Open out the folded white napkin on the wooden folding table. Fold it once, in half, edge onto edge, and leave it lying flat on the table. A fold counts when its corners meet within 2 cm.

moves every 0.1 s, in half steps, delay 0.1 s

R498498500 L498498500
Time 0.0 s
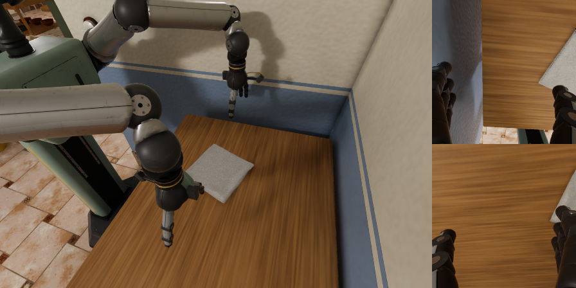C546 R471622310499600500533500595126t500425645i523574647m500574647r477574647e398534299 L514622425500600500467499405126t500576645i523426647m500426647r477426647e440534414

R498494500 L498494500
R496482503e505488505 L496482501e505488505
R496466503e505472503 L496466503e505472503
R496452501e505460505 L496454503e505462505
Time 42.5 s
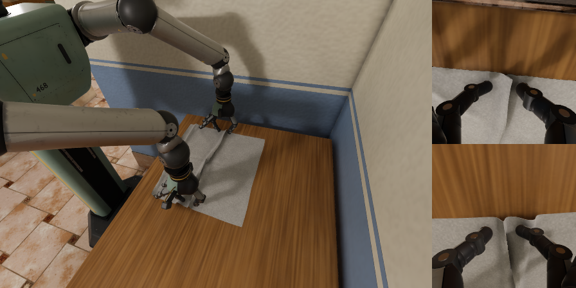C546 R468651335500600500406500533029t500476645i523603629m500523647r477603629e412539303 L500653421497600493595500468030t500525645i523398629m500477647r477399631e445533407

R493496504t500498500m500502500 L498498502t500498500m500502500r500498498
R487496505500500498500t500495500m500505500 L498498502500502498500t500497499m500504499
R487496505 Lt500493498i500504503m500511497r500501500
R489500504m500503500 L496496501t500498500i500499500m500502500r500498498
R492506502 L496498501m500498501r500496496
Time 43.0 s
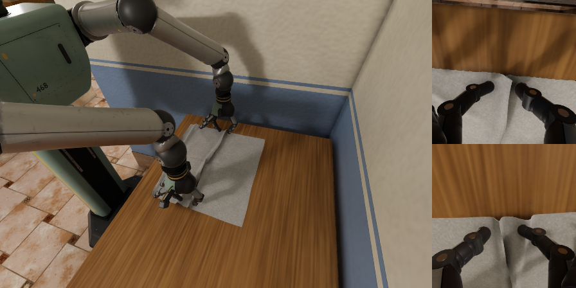C546 R466651335500600500406500533036t500472645i523603629m500526647r477603629e411539301 L500653421498600493594500467023t500522644i523398630m500481646r477400632e445533407

R496512501 Lt500502501r500497498
R498514500 L498502500
R498512500 L498504500r500496496
R498506500 Lr500497497
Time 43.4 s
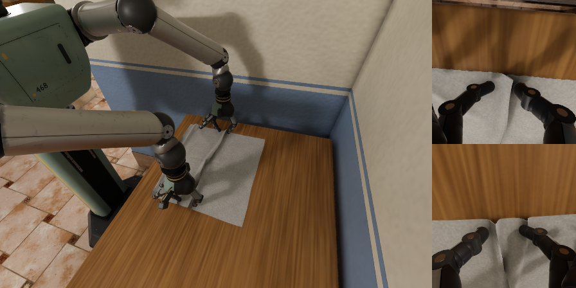C546 R466653336500600500406500533039t500471645i523603629m500527647r477603629e412540301 L500653421498600493594500467024t500522645i523397629m500480647r477400632e445533407

Lr500498498
hold
hold
R498500500
R498502500 L498500500
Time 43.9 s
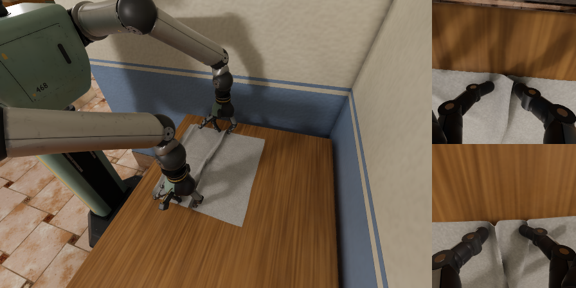C546 R466654335500600500406500533039t500471645i523603629m500527647r477603629e412541301 L499654421498600493594500467025t500522645i523397629m500480647r477398629e445533407

R498502500 L498502500
R498502500m500501500 L498504500
hold
R498500502 L498502500
hold
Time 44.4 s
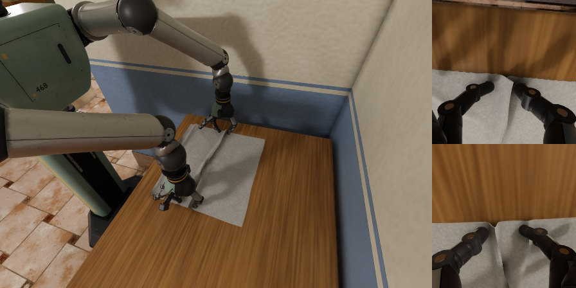C546 R466655335500600500406500533039t500471645i523603629m500527646r477603629e412541302 L499654421498600493594500467025t500522645i523397629m500480646r477398629e445533407

hold
R498500500
Rt500503500m500497500 Lt500497500m500503500
R498502500t500505500m500496500 L495502503t500495500m500505500
Rm500496500 L493502504
Rt500505500m500496500 L492502502t500495500m500504500
Rt500505500m500496500 L492502502t500495500m500504500
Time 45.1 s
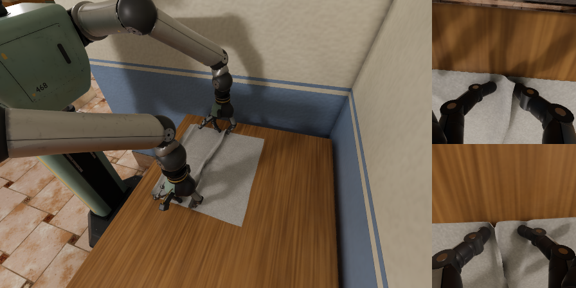C546 R466655335500600500406500533033t500474645i523603629m500525646r477603629e412542302 L499654422498600493594499467018t500519645i523397629m500483646r477398629e445533407

Rt500505500m500496501 L492502502t500495500m500504500
R498502500t500505500m500496501 L493502504t500495500m500504500
Rt500505500m500496500 Lt500495500m500504500
Rt500505500m500496500 L494504501t500495500m500504500
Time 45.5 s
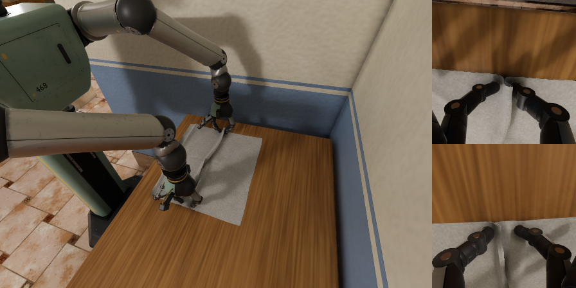C546 R466655336500600500406500533024t500479645i523603629m500520646r477603629e412542302 L498654422499600493594499467009t500515645i523397629m500488646r477398629e445533406

Rt500505500m500496500 L496504501500500502500t500495500m500504500
Rt500505500m500496500 Lt500495500m500504500
Rt500505500m500496500 L494504501t500495500m500504500
Rt500505500m500496500 Lt500495500m500505500
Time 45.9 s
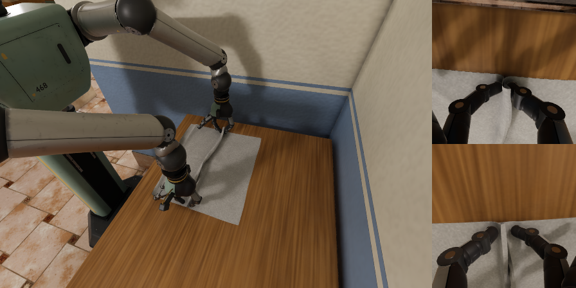C546 R466655335500600500406500533014t500484645i523603629m500516646r477603629e412542302 L498654422498600493594499467001t500510645i523397629m500492646r477398629e445533406

Rt500504500 L494504501t500494500m500505500
Rt500504500m500496500 Lt500499499m500506499
Rt500504500 Lt500494498i500501501m500507497
Rt500504500m500496500 Lt500489495i500505505m500515493r500505504
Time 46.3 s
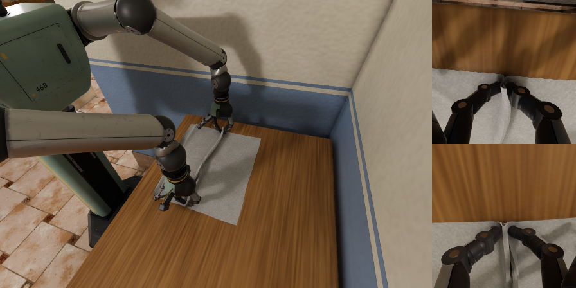C546 R466655335501600500406501533006t500489645i523603629m500512646r477603629e412542302 L498654422498600493594499467000t500509646i523397629m500493648r477398629e445533406

Rt500504500m500496500 Lt500484493i500506505m500521489r500506505
Rt500504500m500496500 Lt500483492i500506505m500522488r500506505
Rt500504500m500496500 Li500506505r500506505
Rt500503500m500495500 Li500506505r500506505
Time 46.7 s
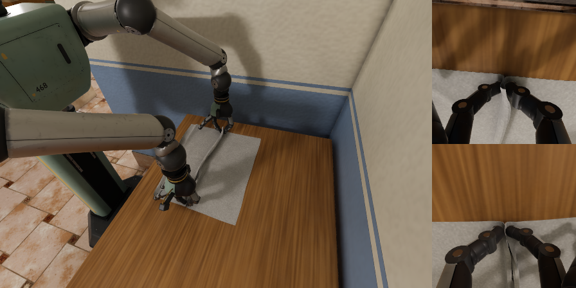C546 R466655335501600500406501533000t500492645i523603629m500510646r477603629e412542302 L498654422498600493594499467000t500509646i523402633m500493647r477403633e445533406

Rt500501499m500498499 Li500507505r500507505
Rt500507497i500498502m500490496r500498501 Lr500507504
Rt500512494i500494505m500483492r500495504 Lr500507504
Rt500515493m500479490r500494505 Li500504503r500507504
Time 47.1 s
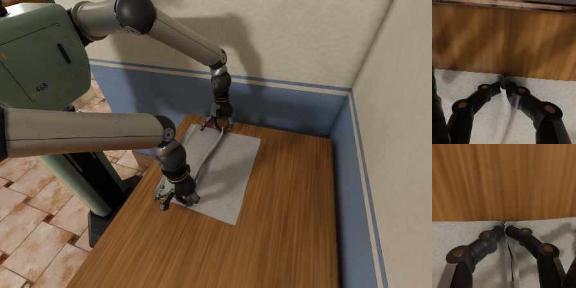C546 R466655335501600500406501533000t500492645i523603629m500509647r477602629e412542302 L498654422498600493594499467000t500509646i523410639m500493647r477410639e445533406

R496498501i500494505r500494505 L494498501i500505503r500507504
R496486501i500494505r500494505 L494488501i500504502r500507503
R496468503500500502500i500494505r500494505 L495470503500500502500i500501500
R495450503i500493505r500493505 L493452504499500504500i500501500r500504502
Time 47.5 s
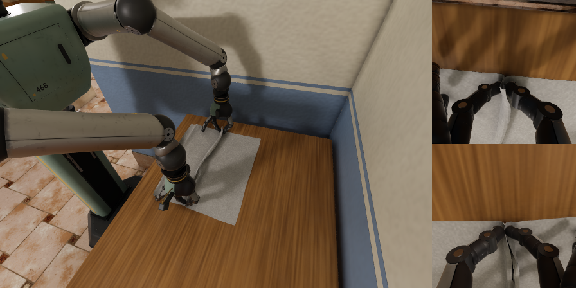C546 R466654336500600500406500533000t500492645i523596635m500509647r477595635e412541301 L498653422498600493594500467000t500509646i523415642m500493647r477419644e444532406

R489436504501500504500i500493504r500493504 L489434504497500505500i500503502r500502501
R481424506501500506500i500495503r500496503 L481422508497500507500i500505502
R475416509501500506500i500494503r500495503 L476418511498500509500e486444513
R468418513502500508500i500494504r500495503 L468418513498500509500i500502501e488438521
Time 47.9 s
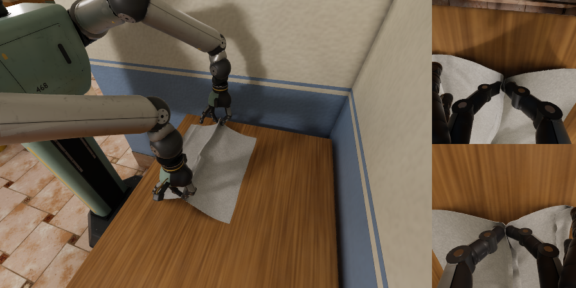C546 R464641336498600501406498533000t500492645i523587640m500509647r477588640e409533300 L495640423494600492594503467000t500509646i523417643m500493647r477422645e442524406

R458424515504500509500i500494503r500498501 L458424517496500511500i500503501e484438524
R449430519504500509500r500499500 L447432521496500511500e483438528
R441440520502500510500i500499500r500499500 L439440523496500511500e479438529
R435448523502500510500i500498501r500498501 L431446524496500511500e477442529
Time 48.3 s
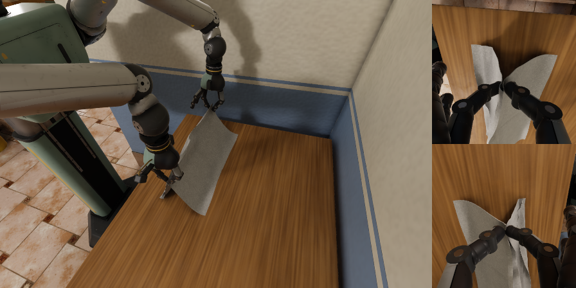C546 R455624339492600503406491533000t500492645i523581644m500509647r477585642e404523297 L487624426487599490594509467000t500509646i523422645m500493647r477423645e437509410

R429456525504500509500i500497501r500496502e475470489 L426454527497500513500e477446529
R428462525504500507500r500496502e472458493 L424462528497502513500e477452529
R429470525502500508500e476464495 L428470527496502511500e477456529
R435478523502500508500r500498501e482484493 L435478523496500509500e482468520
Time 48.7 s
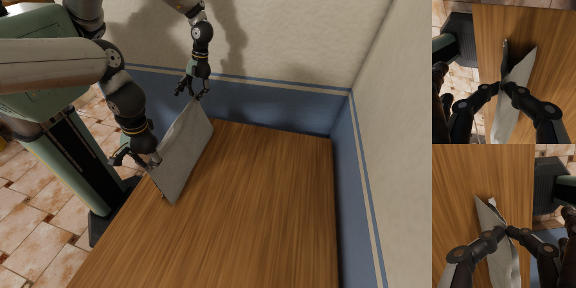C546 R440614344486599505407485533000t500492645i523578645m500509647r477581644e398515294 L471613432479597487593515466000t500509646i523423645m500493647r477423645e430496416

R449486519504500507500r500498501e488496490 L447484521497500507500e487478517
R462492512 L458490517499500506500e491482514
R473494508501500504500 L471496510
R487496505 L487498505500500502500
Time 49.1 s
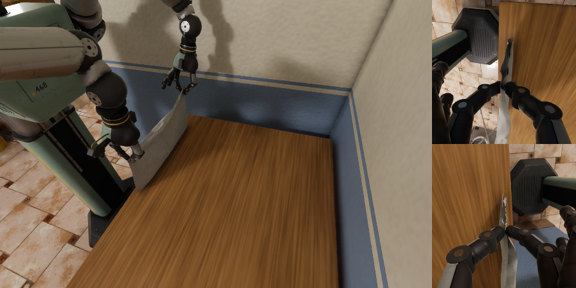C546 R429610348482598506407481533000t500492645i523578645m500509647r477579645e394512292 L459610436474595484592519465000t500509646i523423645m500493647r477423645e426490420

hold
hold
hold
hold
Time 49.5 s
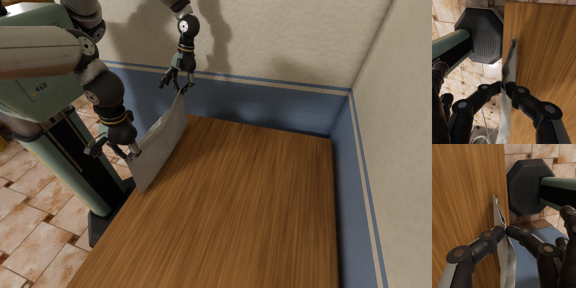C546 R427610349481598506408480533000t500492645i523578645m500509647r477579645e394512292 L458610436473595485592520465000t500509646i523423645m500493647r477423645e425489420

hold
hold
hold
hold
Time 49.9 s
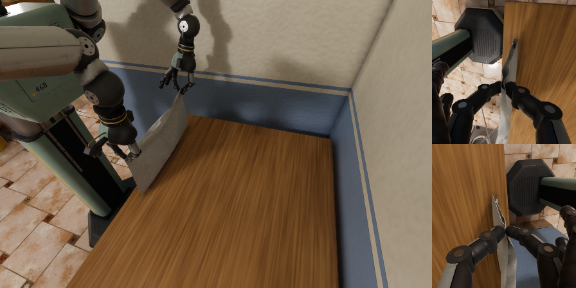C546 R427610349481598506408480532000t500492645i523578645m500509647r477579645e394512292 L458610436473595485592520465000t500509646i523423645m500493647r477423645e425489420

hold
hold
hold
hold
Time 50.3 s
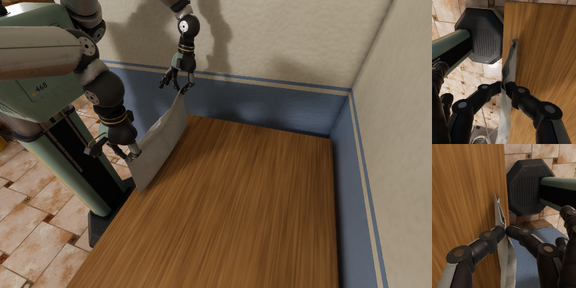C546 R427610349481598506408480532000t500492645i523578645m500509647r477579645e394512292 L458610436473595485592520465000t500509646i523423645m500493647r477423645e425489420

hold
hold
hold
hold
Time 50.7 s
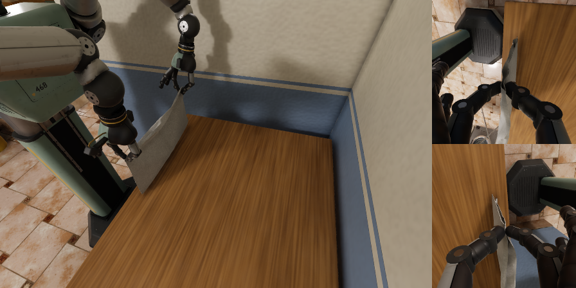C546 R427610349481598506408480532000t500492645i523578645m500509647r477579645e394512292 L458610436473595485592520465000t500509646i523423645m500493647r477423645e425489420

hold
hold
hold
hold
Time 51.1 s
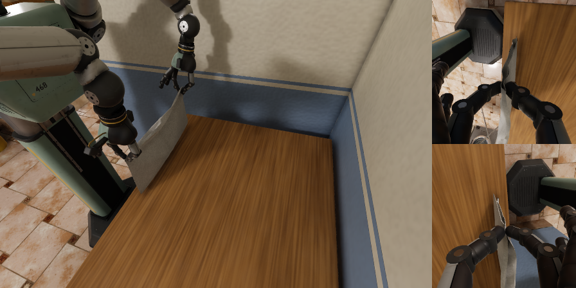C546 R427610349481598506408480532000t500492645i523578645m500509647r477579645e394512292 L458610436473595485592520465000t500509646i523423645m500493647r477423645e425489420

hold
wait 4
R515514495 L515514495
R534530487502500502500 L536530489500500502500
R549544482 L554544483
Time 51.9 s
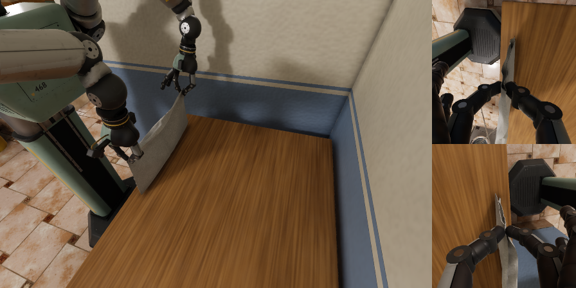C546 R429612348481598506408480532000t500492645i523578645m500509647r477579645e395513292 L460612436473595485592520465000t500509646i523423645m500493647r477423645e427490420

R561552479500500502500 L561552479502500502500
R563556479500500502500 L563556477506500499500e549564488
R563558477 L561558477510502498500e542572475
R563558477500500500500 L560558475513502495500e536572476
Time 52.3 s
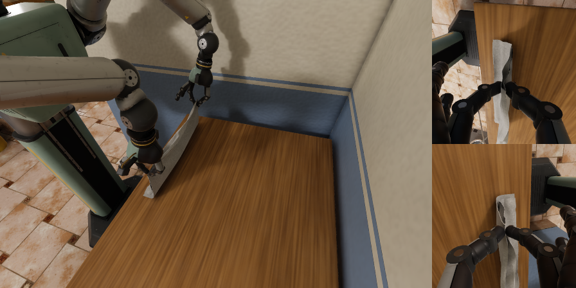C546 R443624343478597508408477532000t500492645i523578645m500509647r477579645e402520296 L474624431472595488591523466000t500509646i523423645m500493647r477423645e438501420

R563558477 L562558475515502495500e532572479
R565558477 L564556475515502495500e532574485
R567556476 L566556474513502493500e531578490
R567552478 L566554474513502493500e529586490
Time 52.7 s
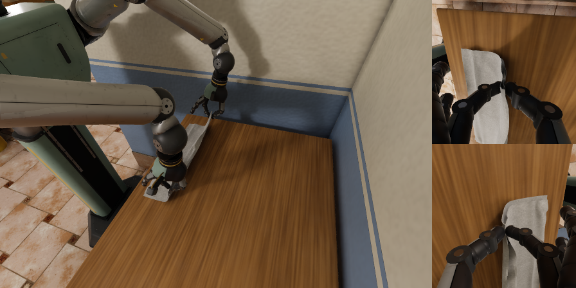C546 R458638338477597508408476532000t500492645i523578645m500509647r477579645e411529304 L489637426474597500591524467000t500509646i523423645m500493647r477423645e445517416

R565548479e538564558 L562550475513502493500e527592494
R553542481 L553542479e528588509
R542536485 L544536485504500497500e529578523
R533528489 L533528489e526562525
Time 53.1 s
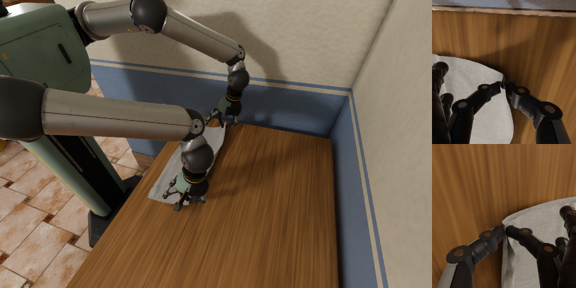C546 R471648333477597508408476532000t500492645i523578645m500509647r477579645e419541316 L502648421477597507592524468000t500509646i523423645m500493647r477423645e451535414

R521522492e513552544 L521522494e517548525
R509510494 L509510496
R500502498500500500500
hold
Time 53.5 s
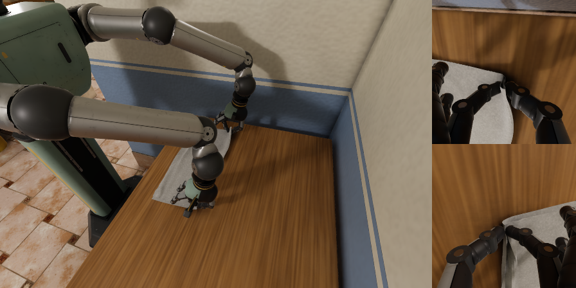C546 R476652332478597508408476532000t500492645i523578645m500509647r477579645e422550323 L507652419477597508592524468000t500509646i523423645m500493647r477423645e454545418

hold
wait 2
R494500501
hold
L496498501
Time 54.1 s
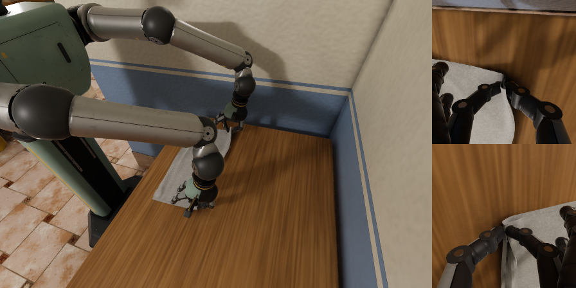C546 R476652332478597508408476532000t500492645i523578645m500509647r477579645e422550324 L507652419477597507592524468000t500509646i523423645m500493647r477423645e454545418

hold
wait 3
R494498499t500510495i500503499m500484492r500503498 L494500501t500488494i500497499m500517491r500497499
R493496497t500496498i500512494m500499497r500512493 Lt500502498i500488494m500500497r500487493
R497496496500500498500t500482500i500522487m500515500r500519489 L498498500500502498500t500517499i500479487m500483499r500482490e502516500
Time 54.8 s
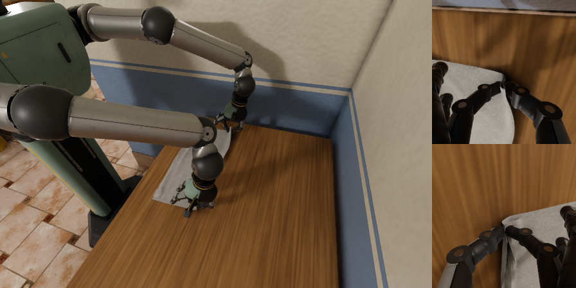C546 R476653332477597508408476532000t500492645i523579644m500509647r477580644e422550323 L506652419477597507592524468000t500509646i523421644m500493647r477421645e454545418

R502498498499500496500t500478500i500519487m500520500r500517489 L502498498499502496500t500521500m500478500r500486492e501516496
R502498498499500494500t500479500i500514489m500520501r500513491 L502498498499500496500t500520500i500487491m500479501r500487491e500516500
R504496497497500495500t500488500i500504497m500510500r500508493 L504496497499500494500t500512500i500492494m500489500e498512498
R504498497497500496500i500505495 L504498497499500494500t500505500e499512496
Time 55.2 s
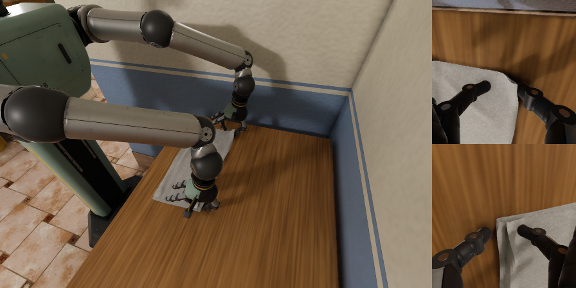C546 R477652331480598507408479532037t500473645i523598633m500527646r477599632e421549321 L508652419480598507592521468037t500527645i523400632m500473647r477403634e453546417

R504498499499500494500i500504496 L505498497499500494500t500502500m500499500r500496496
R504500497499500494500 L506500499497500495500
R505494497499500494500 L505496497r500496496
R504498497499500496500 L502498498499500496500r500496496
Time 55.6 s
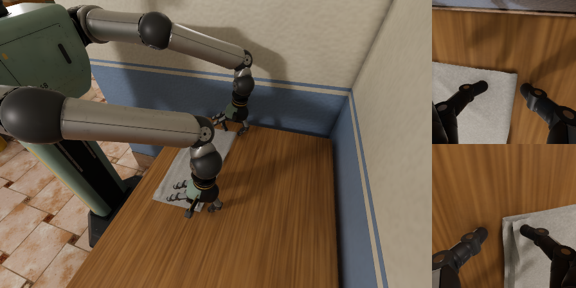C546 R479652331484599506407483532042t500469645i523602629m500529646r477602629e421548320 L510652418484599506593517467042t500531645i523397629m500471647r477402633e452547415

R504498497497500496500 L502498498499500496500r500496496
R500500498497500496500 L502498498499500496500
R500498498 L502498500499500496500
hold
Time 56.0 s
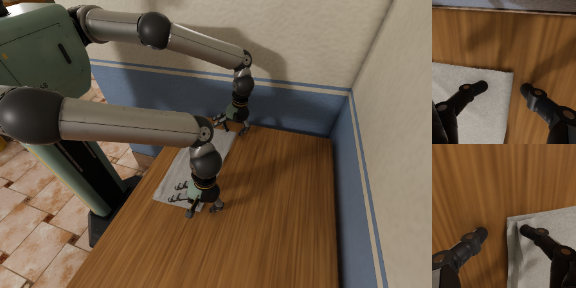C546 R480652330486599504406486532042t500469645i523602629m500529646r477602629e421548319 L511652418486599505593514467042t500531645i523397629m500471647r477402633e452547414

Lr500496496
hold
hold
hold
Lr500496496
R496498501
L496498501
hold
Lr500496496
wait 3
Le507492513
Rt500499500m500501500 L496496501t500501500m500499500r500496497
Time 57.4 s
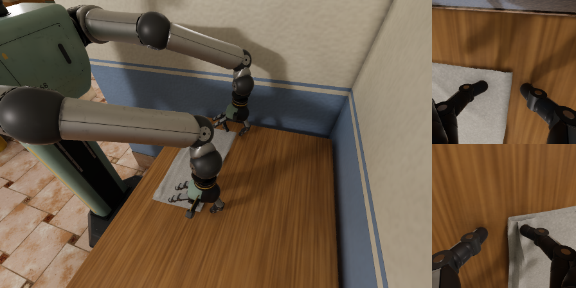C546 R480652330487599504406486532042t500469645i523602629m500529646r477602629e421548319 L511652418487599505593514467042t500531645i523397629m500471647r477403634e452546413

R496482501t500495500m500505500 L496480501t500504500m500496500
R496464501t500492500m500508500 L496464501t500508500m500492500
R490444502t500492500m500508500 L493444504t500508500m500492500r500496496
R483434506 L483434506498500500500
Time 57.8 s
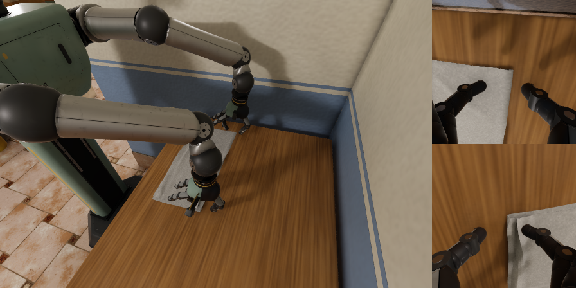C546 R480649330487599504406486532049t500466645i523602629m500532646r477602629e420546319 L511648418487599505593514467048t500533645i523397629m500468647r477401632e451542413

R463432510 L466430511494500501500r500496497
R442438518 L445438519491498504500r500497498
R427452523 L429450525489498504500r500496497
R422464526502500500500 L424462528489500504500r500499499e476446493
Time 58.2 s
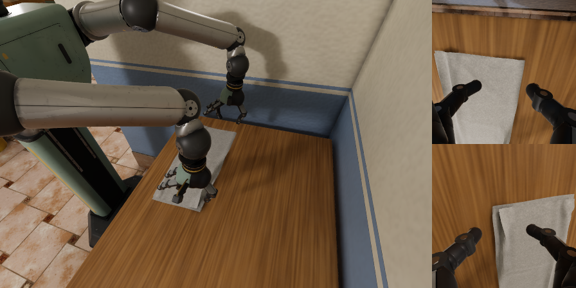C546 R473635332487599504406486532059t500461645i523602629m500537646r477602629e415534310 L504635420486599501593513467059t500539645i523397629m500462647r477399630e446531408

R426476525e469478457 L426476527489500506500e484440509
R433484524 L434484526489498506500e489446518
R445492521 L445492521491498504500e494458520
R457496517 L457496517493500504500e497474513
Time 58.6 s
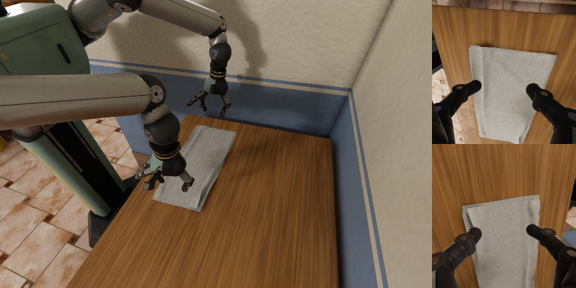C546 R457629338488599505406487532059t500461645i523602629m500538646r477603629e407529298 L488629426483598492593513467059t500539645i523397629m500462647r477398629e440518408

R473498509 L473498509e502492508
hold
L498498500
hold
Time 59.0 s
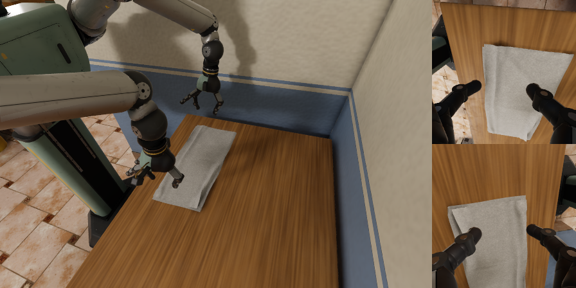C546 R452628340487599505406487532059t500461645i523602629m500538646r477603629e405528296 L482628428482598488593513466059t500539645i523397629m500462647r477398629e439514409

hold
hold
hold
hold
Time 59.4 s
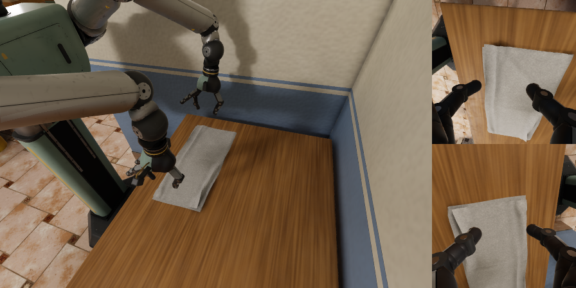C546 R452628340487599505406486532059t500461645i523602629m500538646r477603629e405528296 L482628428482598488593514466059t500539645i523397629m500462647r477398629e439514409

hold
hold
hold
hold
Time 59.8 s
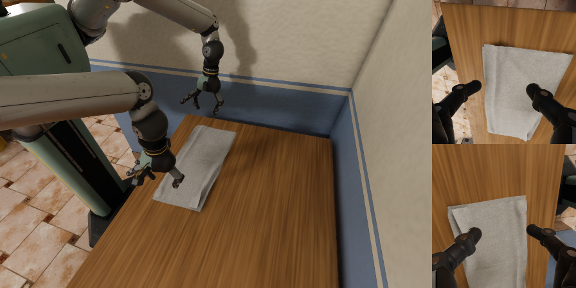C546 R452628340487599505406486532059t500461645i523602629m500538646r477603629e405528296 L482628428481598489593514466059t500539645i523397629m500462647r477398629e439514409

done
